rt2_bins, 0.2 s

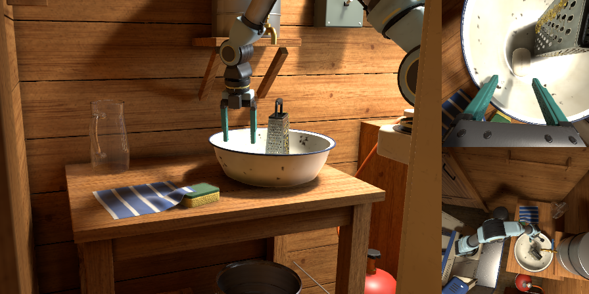R 327 -655 925, -11 -14 -99, -78 63 0, 68. Camera 812 500 1190, -34 -91 -23, -94 35 1

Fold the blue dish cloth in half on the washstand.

0 156 141 147 130 126 112 38
